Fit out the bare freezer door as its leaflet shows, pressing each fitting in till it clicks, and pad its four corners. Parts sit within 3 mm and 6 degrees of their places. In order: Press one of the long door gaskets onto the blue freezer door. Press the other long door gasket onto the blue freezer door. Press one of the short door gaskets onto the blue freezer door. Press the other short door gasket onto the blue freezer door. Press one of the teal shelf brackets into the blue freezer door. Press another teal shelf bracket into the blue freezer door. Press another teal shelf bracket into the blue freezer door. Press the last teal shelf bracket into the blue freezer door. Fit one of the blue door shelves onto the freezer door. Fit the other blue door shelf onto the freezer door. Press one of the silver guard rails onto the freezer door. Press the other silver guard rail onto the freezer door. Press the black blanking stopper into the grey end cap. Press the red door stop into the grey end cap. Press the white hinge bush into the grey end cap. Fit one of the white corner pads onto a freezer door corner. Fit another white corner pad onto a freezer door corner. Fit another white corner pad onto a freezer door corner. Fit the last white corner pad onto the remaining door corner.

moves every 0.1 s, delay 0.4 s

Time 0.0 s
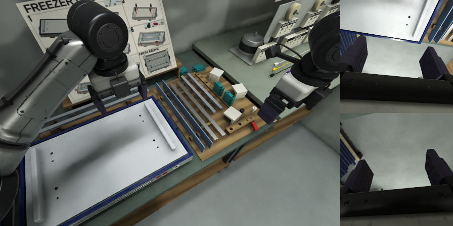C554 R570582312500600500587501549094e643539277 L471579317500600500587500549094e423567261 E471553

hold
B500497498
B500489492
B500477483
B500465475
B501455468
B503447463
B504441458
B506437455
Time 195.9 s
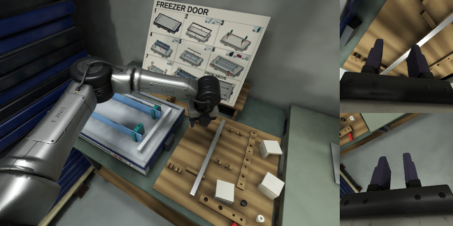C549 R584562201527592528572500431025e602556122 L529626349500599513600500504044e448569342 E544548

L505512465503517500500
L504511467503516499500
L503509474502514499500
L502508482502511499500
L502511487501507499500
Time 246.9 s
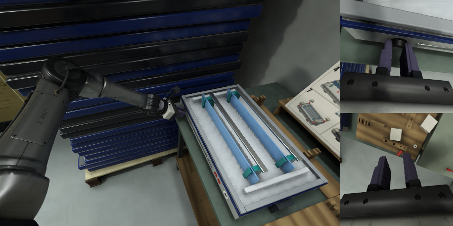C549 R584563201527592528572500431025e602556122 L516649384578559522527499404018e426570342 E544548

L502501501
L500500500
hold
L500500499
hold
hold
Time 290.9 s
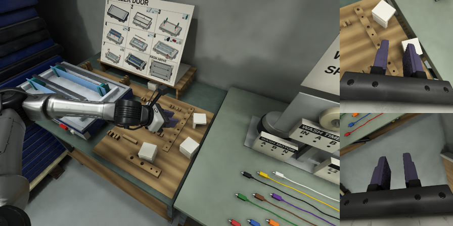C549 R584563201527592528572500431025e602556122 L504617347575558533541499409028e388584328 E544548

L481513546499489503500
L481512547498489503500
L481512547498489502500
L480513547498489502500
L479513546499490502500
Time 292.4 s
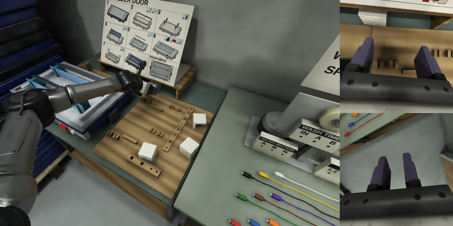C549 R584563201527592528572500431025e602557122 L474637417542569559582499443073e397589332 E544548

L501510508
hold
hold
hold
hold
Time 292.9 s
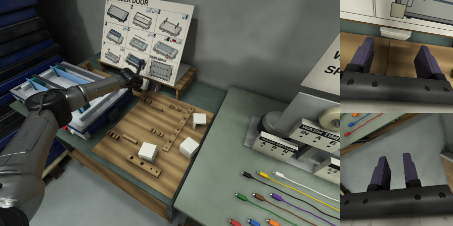C549 R584563201527592528572500431025e602556122 L471643430536571560587499450073e408593336 E544548

hold
L504507506
L507513512
L509514513501500500500
L507511510
L504510507
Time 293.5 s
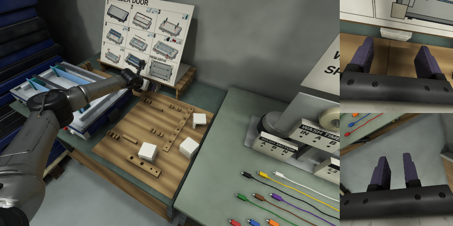C549 R584563201527592528572500431025e602556122 L471644430536571561587499450073e409593336 E544548

L503508506
L503505504
hold
hold
L499500500500500500460
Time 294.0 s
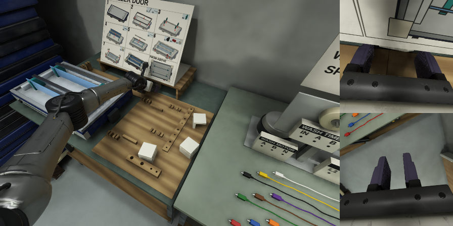C549 R584563201527592528572500431025e602556122 L474650436536571561587500450073e419598338 E544548

L500500500500500500460
L500500500500499500460
L500500500500500500460
L500500500500500500460
L500500500500500500490
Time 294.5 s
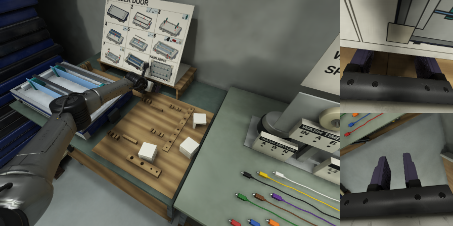C549 R584563201527592528572500431025e602556122 L475651436536571561587500450072e421599338 E544548

L500499499500500500490
L499494498500500500490
L498489496
L497490491
L495493485
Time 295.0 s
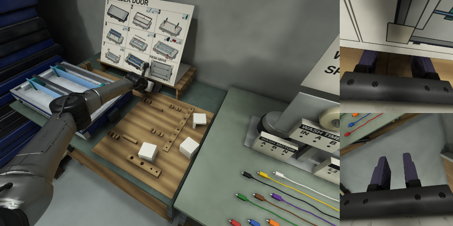C549 R584563201527592528572500431025e602556122 L475651436535571561587500450057e421599338 E544548

L495496482
L497498481
L498499481
L498499482
L497499482
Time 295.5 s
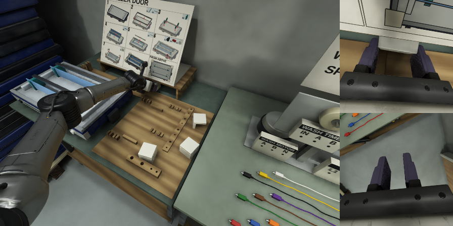C549 R584563201527592528572500431025e602556122 L473647432535571562587500450057e414596337 E544548

L498499481
L498496482
L498493485
L498489488
L498485491
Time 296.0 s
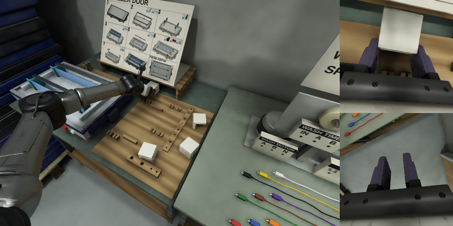C549 R584563201527592528572500431025e602556122 L472646421535571562587500450057e404593334 E544548

L498483493
L499484493
L500490496
L500497499
hold
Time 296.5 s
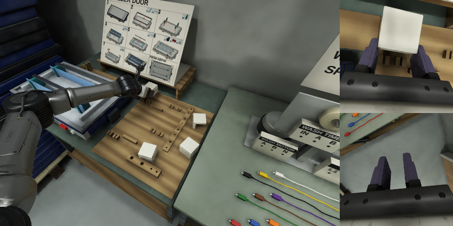C549 R584563201527592528572500431025e602556122 L471642415535571561587500450057e397590332 E544548

hold
hold
hold
L499500500
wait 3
L499499501500495500500
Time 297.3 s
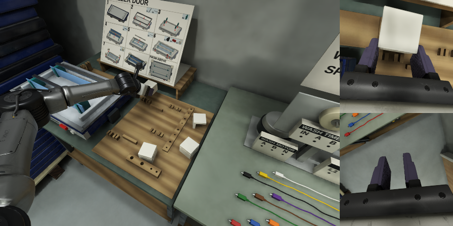C549 R584563201527592528572500431025e602556122 L471637413535571561587500450057e395588331 E544548

L497497501500490500500
L496496501500487500500
L495496502500484500500
L494495502500482500500
L494494502500482500500
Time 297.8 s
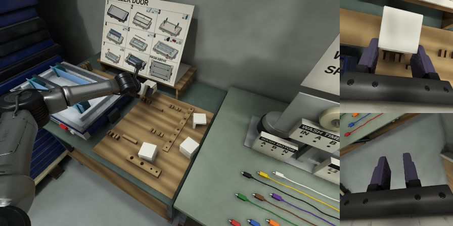C549 R584563201527592528572500431025e602556122 L470637413534571562588500453057e395588331 E544548

L494495502500482500500
L495495502500482501500
L495495501500481501500
L495496501500481500500
L495497501500482500500
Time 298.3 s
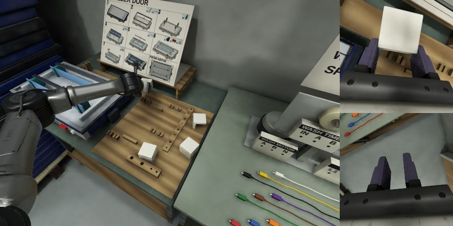C549 R584563201527592528572500431025e602556122 L467634414512571570599499483057e397589332 E544548

L495497500500482500500
L494496500500481500500
L494495500500481500500
L494495501499482500500
L495496500499482501500
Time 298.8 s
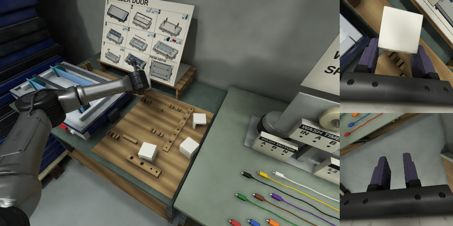C549 R584563201527592528572500431025e602556122 L464632414488571569598500518057e403591335 E544548

L495496500500481501500
L496496499500482500500
L495496499500482500500
L494495500500482500500
L495495500500481500500e518493505
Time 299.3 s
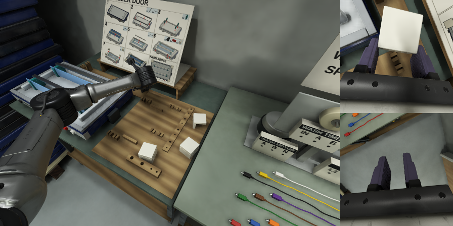C549 R584563201527592528572500431025e602556122 L461630414464571560586501550057e412593337 E544548

L495496499500481500500e517490505
L495497499500483500500e515490504
L495500498500485500500e513491503
L495503498500488500500e510495502
L494507499500492500500e506500501
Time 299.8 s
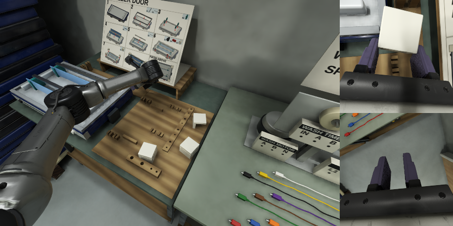C549 R584563201527592528572500431025e602556122 L458627414446571545564500577057e421592339 E544548

L493514498500496500500e501501501
L493517498
L495511498
L499504499
hold
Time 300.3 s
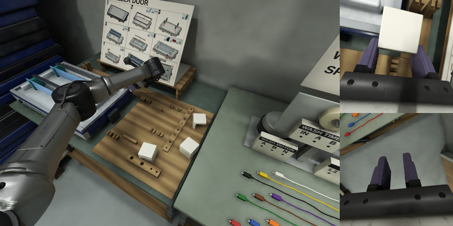C549 R584563201527592528572500431025e602557122 L455629413438571532545500589057e427589341 E544548

hold
L498502500
L495505500
L494506500
L495505499
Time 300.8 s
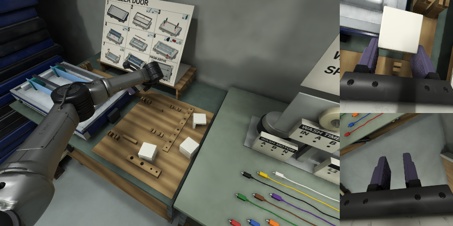C549 R584563201527592528572500431025e602556122 L454633412438571532545500589057e426590341 E544548

L497505499
L498505500
L498504500
L498502500
L497501499
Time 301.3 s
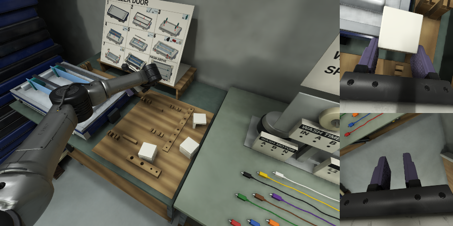C549 R584563201527592528572500431025e602556122 L452636412438571532545500589057e425590340 E544548

L497500499500500500514
L497500500500500500510
hold
hold
hold
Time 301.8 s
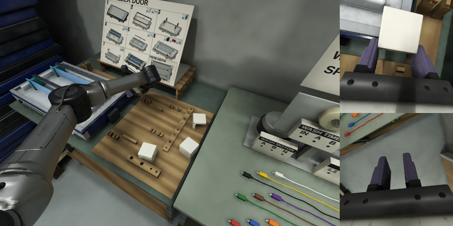C549 R584563201527592528572500431025e602556122 L451637412438572532545500589057e424591340 E544548

hold
hold
hold
hold
L500489500
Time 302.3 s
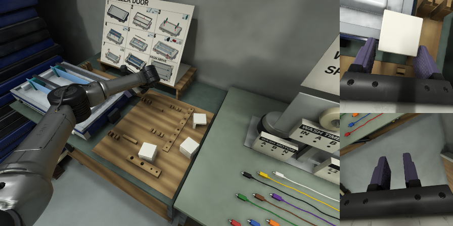C549 R584563201527592528572500431025e602556122 L450637412438572532545500589067e423591340 E544548

L500479499500500500505
L501478496500499500500
L502482492499497500500
L503490488499494498500
L504496485498490496500
L506501479498486494500
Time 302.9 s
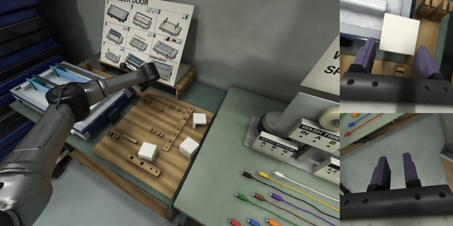C549 R584563201527592528572500431025e602556122 L450633412438572532545500589067e422589340 E544548

L508503474498484493500e498499500
L508504471498483493500e494495499
L509504470498483492500e495492501
L509503470499482492500e494491501
L509503470499482492500e492491500
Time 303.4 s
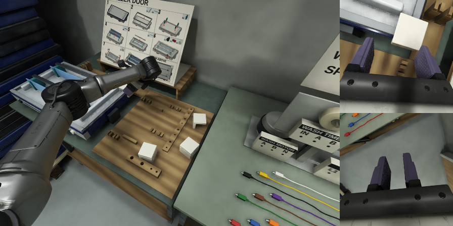C549 R584563201527592528572500431025e602556122 L452628404438576521532500595072e421588340 E544548

L510503470500482492500e490490499
L510504471500482492500e490489499
L510504471501482492500
L510503471501482492500
L510503471501482492500
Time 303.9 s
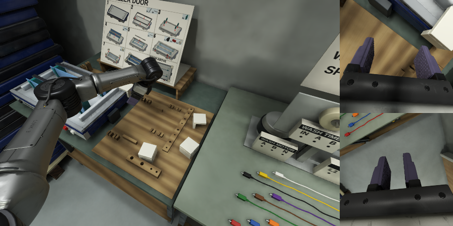C549 R584563201527592528572500431025e602556122 L457630388446584501501500600072e417584340 E544548

L510504471502482492500
L510504472503483493500
L511504471503483493500
L511504472504482493500
L510504472504482493500
